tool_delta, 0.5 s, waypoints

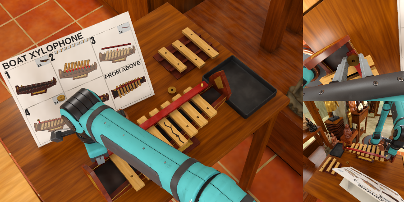R -201 1002 514, 0 100 0, -38 0 92, 27. Camera 1140, -4 82 57, 100 5 0

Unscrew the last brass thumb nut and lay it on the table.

R499500500500499367495
